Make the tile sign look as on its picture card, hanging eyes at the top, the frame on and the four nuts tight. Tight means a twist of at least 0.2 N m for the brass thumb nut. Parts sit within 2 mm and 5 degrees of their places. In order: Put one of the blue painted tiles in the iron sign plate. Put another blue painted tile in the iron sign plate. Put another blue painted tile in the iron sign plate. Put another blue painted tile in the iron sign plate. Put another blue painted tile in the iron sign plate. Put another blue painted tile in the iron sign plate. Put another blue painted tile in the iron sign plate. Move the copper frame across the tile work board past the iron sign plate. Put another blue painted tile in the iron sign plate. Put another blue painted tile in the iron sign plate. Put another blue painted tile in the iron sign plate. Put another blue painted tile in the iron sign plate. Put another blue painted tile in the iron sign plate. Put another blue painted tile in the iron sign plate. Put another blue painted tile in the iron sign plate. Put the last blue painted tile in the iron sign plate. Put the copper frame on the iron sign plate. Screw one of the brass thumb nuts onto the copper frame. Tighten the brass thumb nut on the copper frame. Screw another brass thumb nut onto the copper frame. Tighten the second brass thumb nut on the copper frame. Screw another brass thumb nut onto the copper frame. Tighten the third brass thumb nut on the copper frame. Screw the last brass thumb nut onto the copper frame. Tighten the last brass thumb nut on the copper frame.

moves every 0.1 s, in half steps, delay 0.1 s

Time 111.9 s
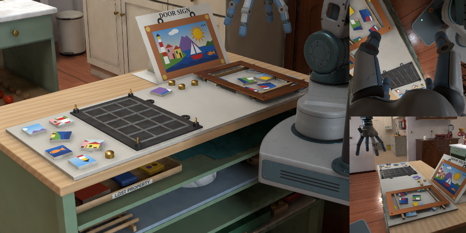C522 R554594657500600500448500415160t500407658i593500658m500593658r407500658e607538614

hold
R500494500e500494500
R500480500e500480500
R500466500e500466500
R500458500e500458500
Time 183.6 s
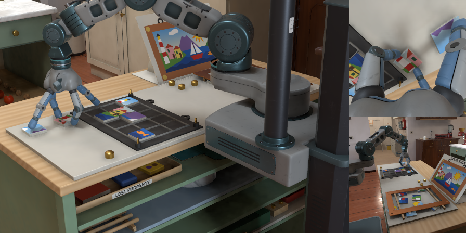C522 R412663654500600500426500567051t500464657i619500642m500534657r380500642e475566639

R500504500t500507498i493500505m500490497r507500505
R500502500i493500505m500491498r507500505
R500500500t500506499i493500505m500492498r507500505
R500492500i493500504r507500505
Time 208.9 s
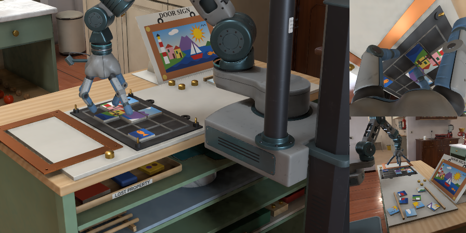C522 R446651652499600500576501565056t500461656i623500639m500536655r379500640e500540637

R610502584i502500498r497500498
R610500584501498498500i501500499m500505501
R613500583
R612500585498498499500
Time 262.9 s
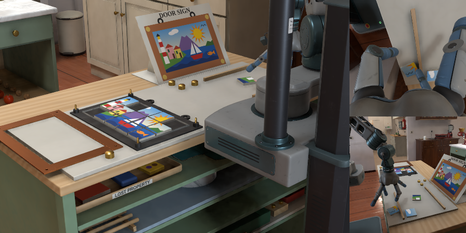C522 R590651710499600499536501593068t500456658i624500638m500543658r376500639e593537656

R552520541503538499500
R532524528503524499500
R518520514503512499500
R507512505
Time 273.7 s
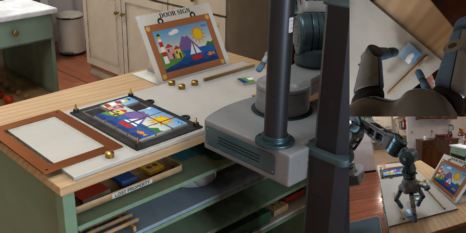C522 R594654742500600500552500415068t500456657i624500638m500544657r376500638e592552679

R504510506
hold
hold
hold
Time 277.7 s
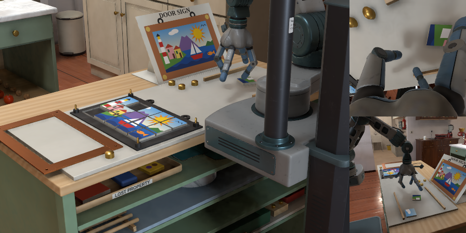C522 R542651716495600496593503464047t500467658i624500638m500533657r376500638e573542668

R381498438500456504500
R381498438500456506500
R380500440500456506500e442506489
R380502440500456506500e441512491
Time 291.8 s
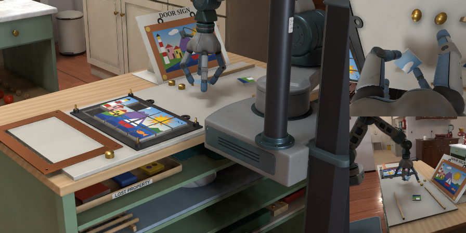C522 R514651701493600494600507506050t500466657i598500656m500535657r402500656e558542664

R381500438501456507500
R383500439501456509500e437518489
R388500441501456507500
R396498444501460507500
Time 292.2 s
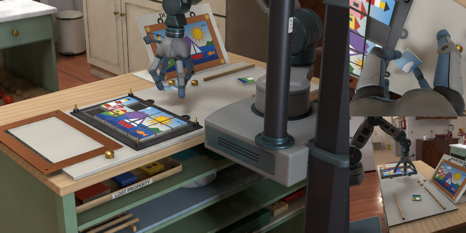C522 R489651688491599492592511538050t500466657i598500656m500535657r402500656e544544662

R410500452501468507500
R430502465500474504500
R453512476500482504500
R472522484501490503500
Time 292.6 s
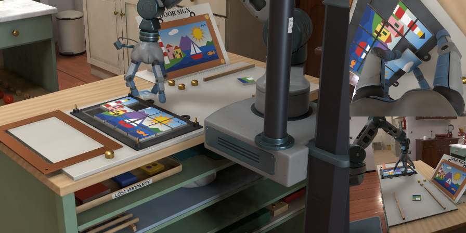C522 R470651678490599491579514559050t500466657i598500656m500535657r402500656e532547660

R488522493501496503500
R496516498
hold
R500502500
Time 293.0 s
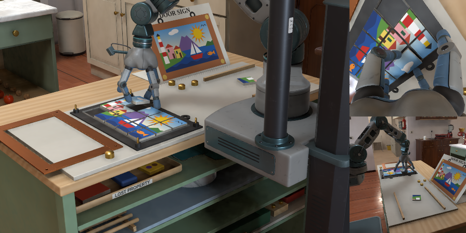C522 R466655676489599491576515563050t500466657i598500656m500535657r402500656e528550660

hold
hold
R502508501m500492498
R504518502t500504499i502500499m500493498r498500499
R504518502i504500498m500494498r496500498
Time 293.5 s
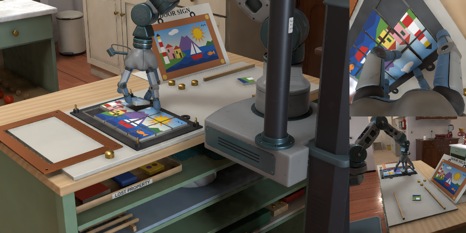C522 R466656676488599491576515563050t500466657i598500656m500535657r402500656e528550660

R501514503t500503499i506500497m500494498r494500497
R500510500i506500496m500495498r494500497
R500508500i506500497r494500497
Rt500503499i505500497r495500497
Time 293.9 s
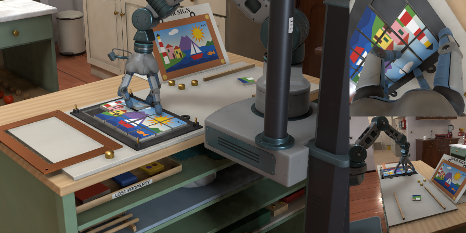C522 R466660677488599491576515563050t500466657i603500653m500535657r397500653e526551661

Ri504500497m500496499r495500497
Ri503500498
Rt500503499i503500498r497500498
hold
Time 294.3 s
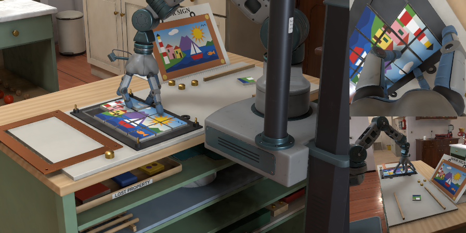C522 R466660677488599491576515563050t500465657i608500650m500535657r392500650e526552661

Rt500501500i501500500m500498500r499500500
Rt500501500i499500501m500500499r501500501
Rt500498500i498500501m500502500
Rt500496500m500505500
Rt500492500i504500497m500508501r496500497
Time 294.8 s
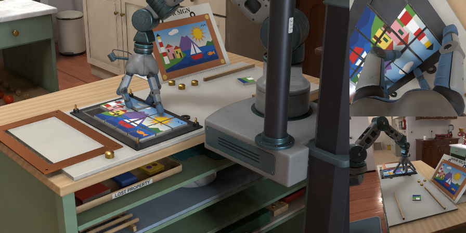C522 R467660677488599491576515563052t500464658i609500650m500536657r391500650e526552661

Ri510500493m500509501r491500493
Ri512500492m500510501r489500492
Ri510500492m500510501r490500492
R500496500i507500494m500509501r493500494
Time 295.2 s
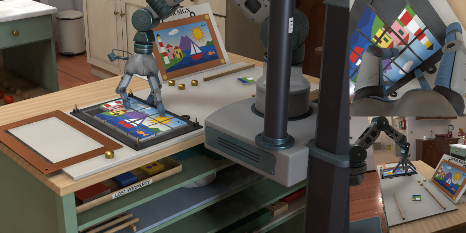C522 R466660677488599491576515563064t500457658i616500645m500540657r384500645e526551661

R500484500i504500496m500509502r495500496
R503470503503500497500m500504501
R510460508505500493500m500497500
R524464516506502490500i501500499m500495500
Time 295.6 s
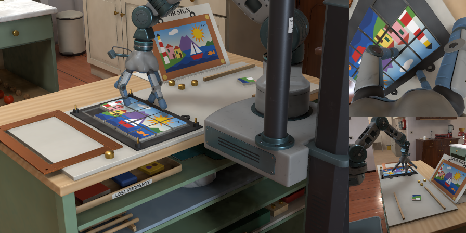C522 R467657677489599492576514563073t500456658i623500639m500549658r377500639e527550660

R542476530509506489500e525490493
R562486543509508489500m500497500
R582494553508508490500
R595500563506510492500
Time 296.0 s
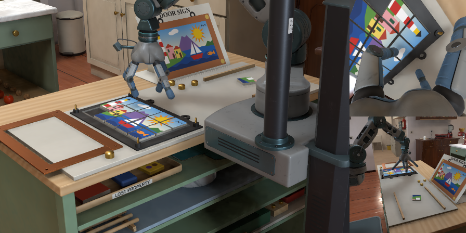C522 R475651683496600497579505561069t500456658i624500638m500544658r376500639e532547658

R604502569502510494500
R607500572501512498500
R608500573501512498500
R606500574501512498500
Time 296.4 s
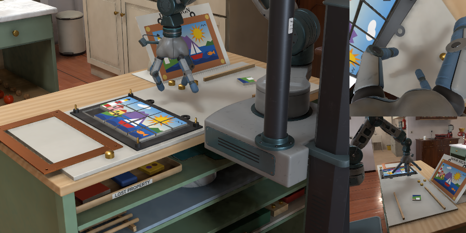C522 R496651697500600500583501555068t500456658i624500638m500544658r376500639e544544662

R606500574500512500500e561504525
R608502575500512500500e561508525
R610502574500512500500e558508526
R606500574500512500500e553508528
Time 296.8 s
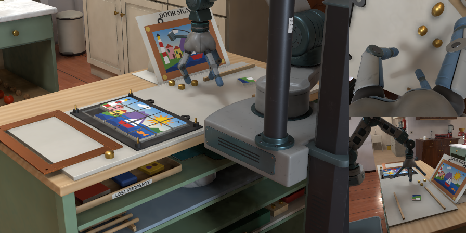C522 R519651712500600500588501548068t500456658i624500638m500544658r376500639e557545667

R604500573501510498500e552514526
R603500571501510498500e547516528
R597500568500512500500
R587504562500510500500
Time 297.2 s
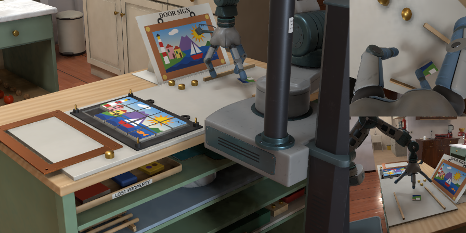C522 R541651727500600500591500541068t500456658i624500638m500544658r376500639e568547673

R572510551503508499500
R553518535503506499500
R534524523
R519524512500502500500
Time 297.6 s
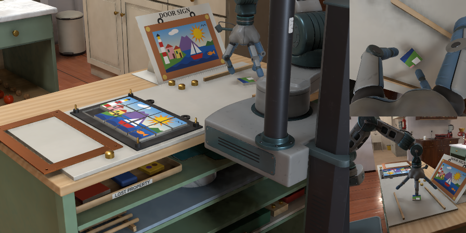C522 R557653738500600500594500535068t500456658i624500638m500544658r376500639e574551679

hold
hold
hold
R500500500
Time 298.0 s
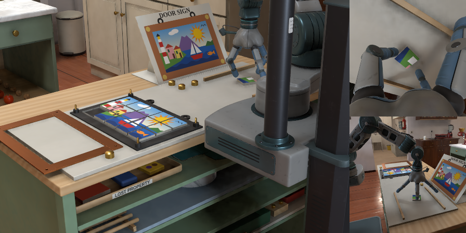C522 R559656740500600500594501534068t500456658i624500638m500544658r376500639e575553681

R500504500t500505500m500494500
R499520497
R498538495500502500500t500505500m500494500
R497538497t500505500m500494500
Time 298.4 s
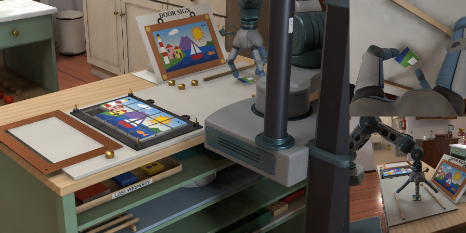C522 R559658739500600500594500534061t500460658i624500638m500540658r376500639e575553681

R499528497t500505500
R500514500t500503499i499500501m500494498
Rt500506498i496500504m500489497r503500502
Rt500510496i493500506m500483494r507500506
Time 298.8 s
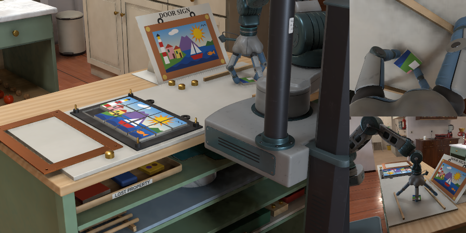C522 R559662739500600500594500533055t500463658i624500638m500537658r376500639e574555683

hold
Ri493500505r507500505
R496510498t500506498i493500505m500487496r507500505
R496506498t500505499i493500505m500488497r507500505
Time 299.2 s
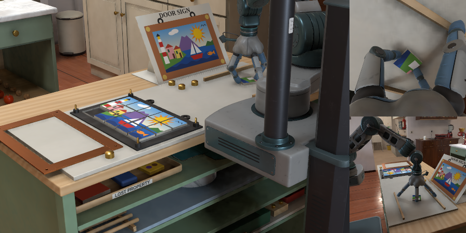C522 R559663739500600500594500533050t500466656i617500644m500535656r383500644e574555683

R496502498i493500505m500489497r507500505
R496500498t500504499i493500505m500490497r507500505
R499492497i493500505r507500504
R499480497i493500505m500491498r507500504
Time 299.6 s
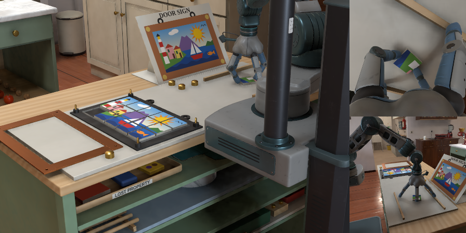C522 R559663739500600501594500533050t500465656i613500647m500534657r392500650e574555682

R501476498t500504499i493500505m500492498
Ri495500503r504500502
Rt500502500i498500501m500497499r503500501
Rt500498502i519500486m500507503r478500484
